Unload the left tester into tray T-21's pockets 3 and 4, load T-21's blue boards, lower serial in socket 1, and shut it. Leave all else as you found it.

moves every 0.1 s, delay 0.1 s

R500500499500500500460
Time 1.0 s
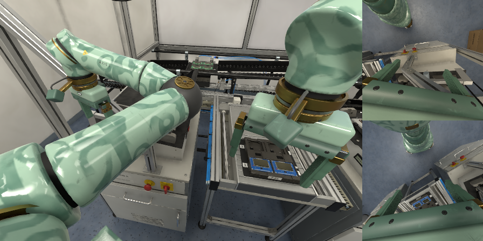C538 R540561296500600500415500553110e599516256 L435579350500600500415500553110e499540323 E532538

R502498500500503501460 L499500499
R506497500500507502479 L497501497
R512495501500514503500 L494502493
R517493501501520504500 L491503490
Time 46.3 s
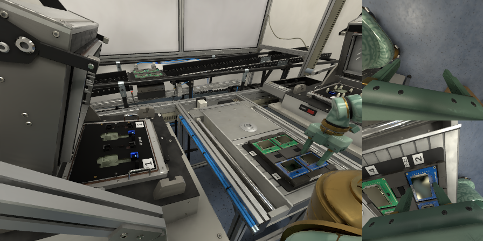C532 R628611356492600497533500405047e622537289 L425681138501600500411500455110e432614208 E458533

R500499500500500500460
R500499500500500500490
R500500500500500500490
R500500499500500500490
R500499500
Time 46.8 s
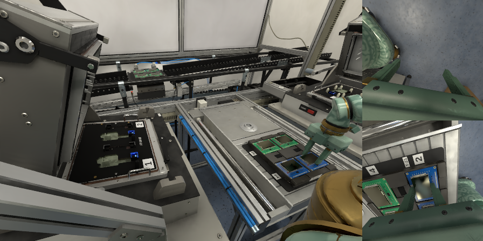C532 R628611356492600497532500405039e622537289 L425682138501600500411500455110e432614209 E458533

hold
hold
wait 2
R500496499
R500492499
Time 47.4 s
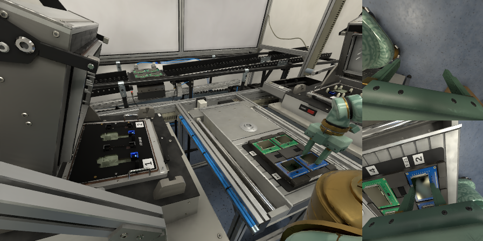C532 R628611356492600497533500405039e622537289 L425681138501600500411500455110e432614208 E458533

R500487499
R498482499
R489475496
R478470492
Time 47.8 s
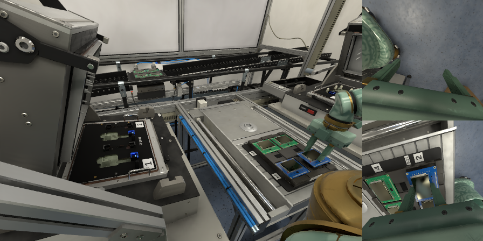C532 R627605355492600497533500405039e622535288 L425681138501600500411500455110e432614208 E458533

R465472486e502490484
R455478484e502494485
R449483485e501496490
R446485487499500501500e500498498
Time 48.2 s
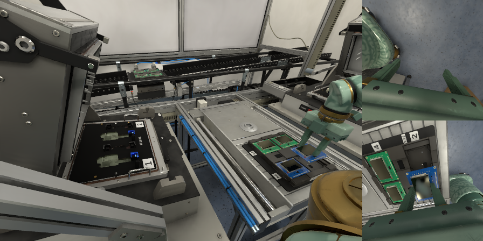C532 R608593350493600498532500405039e623530281 L425681138501600500411500455110e432614209 E458533

R445487492
R445489496499500502500
R445490500499500503500
R444491503499500503500
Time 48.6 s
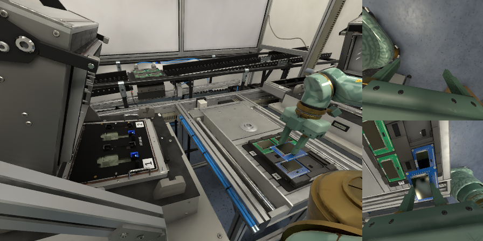C532 R588589348492600497532500405039e623530283 L425681138501600500411500455110e432614209 E458533

R443492505499500503500e491509534
R444492507e488512538
R445492508499500502500e485514541
R445492509499500503500
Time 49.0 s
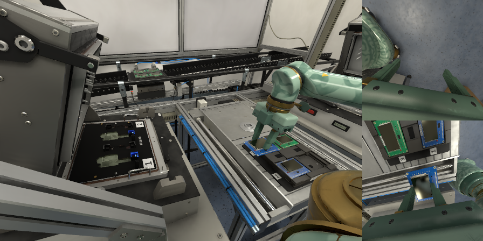C532 R562585351489599495532499405039e617534301 L425681138501600500411500455110e432614208 E458533

R445492508499500503500
R445492508500500503500
R445492509500500503500
R445492509
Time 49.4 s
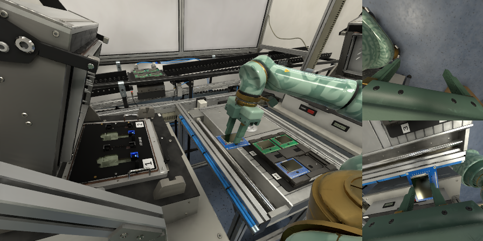C532 R539582355485599495532500405039e606539319 L425681138501600500411500455110e432614208 E458533

R444493508499500502500
R444493507499500503500
R445493505
R445493503500500502500
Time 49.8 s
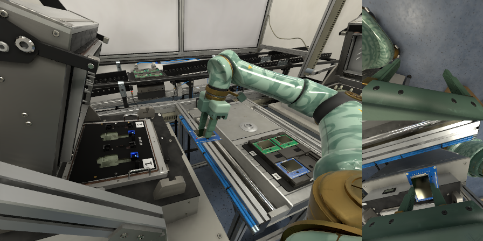C532 R518580358483598493532499405039e593544331 L425681138501600500411500455110e432614208 E458533

R444493500501500502500
R444494497500500502500
R445495494
R446497490
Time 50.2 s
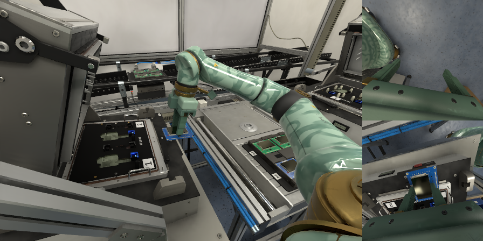C532 R494578358481598492532499405039e572547342 L425681138501600500411500455110e432614208 E458533

R447498486501500501500
R448499483
R448500482
R449502482
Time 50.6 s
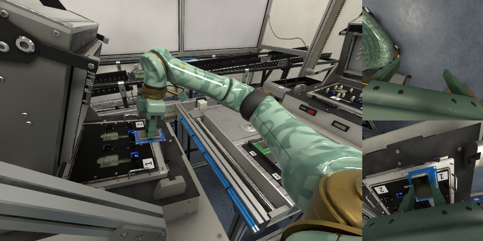C532 R472577353481598493532499405039e552547346 L425681138501600500411500455110e432614209 E458533

R456505484
R466507487
R477507492
R486505495
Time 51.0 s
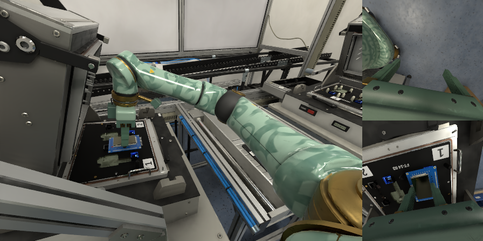C532 R454580346481598493532499405039e534548345 L425681138501600500411500455110e432614208 E458533

R493504497
R497504499500500501500
hold
R501501500
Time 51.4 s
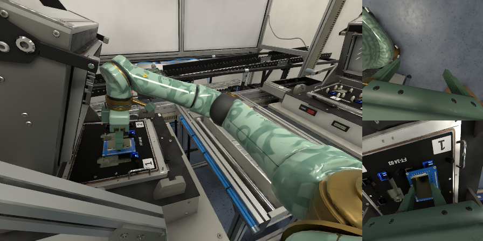C532 R451582346480598493532500405039e531550344 L425681138501600500411500455110e432614208 E458533

hold
hold
hold
R499503499
R499508499
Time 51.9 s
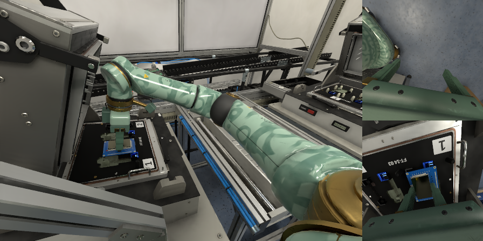C532 R451583346480598493532500405039e531550344 L425681138501600500411500455110e432614208 E458533

R499510499
R499509500
R499507500
R499504499
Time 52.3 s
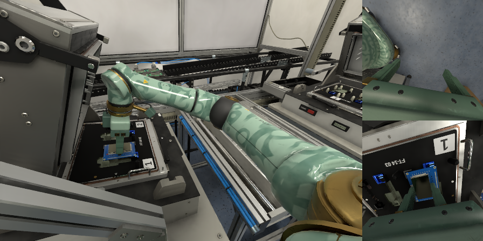C532 R451587346480598493532500405039e531552344 L425681138501600500411500455110e432614208 E458533

R500502499
R500501499
R501501500
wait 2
R500500500
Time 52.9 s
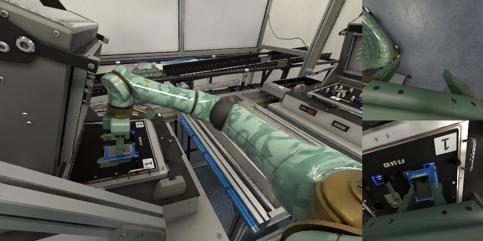C532 R450587346480598493532500405039e531553344 L425681138501600500411500455110e432614209 E458533

R500500500500500500510
R500500500500500500504
hold
R501495499
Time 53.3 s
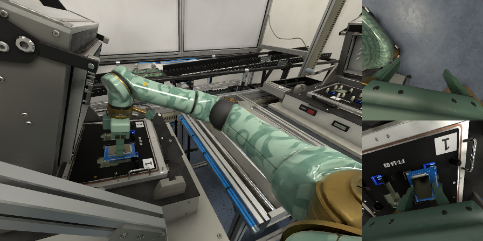C532 R450588346480598493532500405043e531553344 L425681138501600500411500455110e432614208 E458533

R502490500
R506483502
R513479504500500500509
R527481508
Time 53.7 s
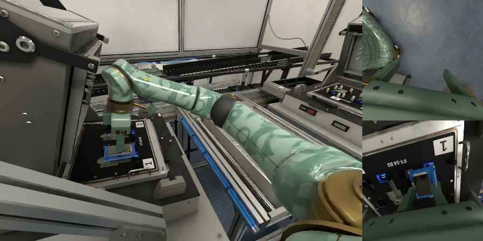C532 R453582346480598493532500405045e533549345 L425681138501600500411500455110e432614208 E458533

R539486513
R548491517
R551495518
R553499518
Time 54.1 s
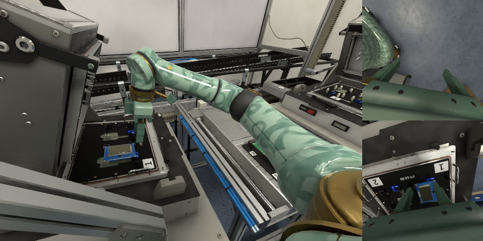C532 R471577353479598493532500405052e550547346 L425681138501600500411500455110e432614208 E458533

R554501517
R555502513
R555503508500500498500
R555505502
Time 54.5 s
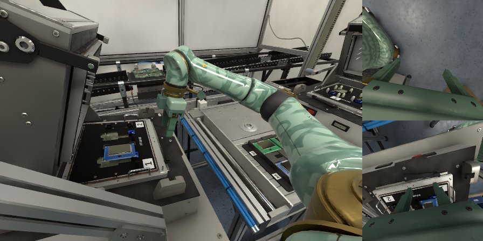C532 R491578358480598493532500405052e565547344 L425681138501600500411500455110e432614208 E458533

R555506498500499498500
R556507493500499497500
R555508489501500497500
R555509486501500497500
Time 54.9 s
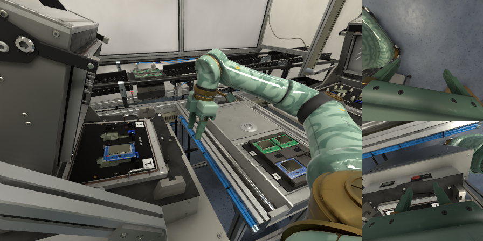C532 R517581355483598494532500405052e591544332 L425681138501600500411500455110e432614208 E458533

R554509484500500497500
R553509483500500497500
R553509483500500497500e537486457
R552509483500500497500
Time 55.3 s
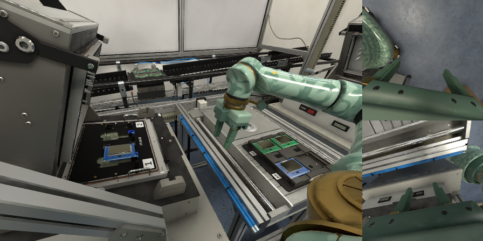C532 R537584349486599495532500405052e605539320 L425681138501600500411500455110e432614208 E458533

R552509484500500497500
R554509485500500497500
R554509487501500497500
R554511491
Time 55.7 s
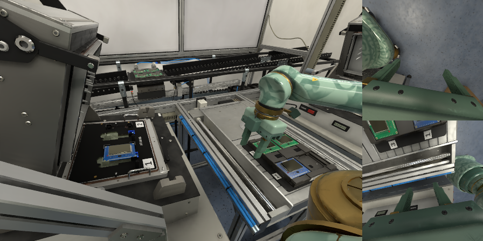C532 R562588342490599496532500405052e620531294 L425681138500600500411500455110e432614208 E458533

R553512495500500498500e510493462
R553512501500500498500e507496470
R552513507e504497478
R552515512e502498488
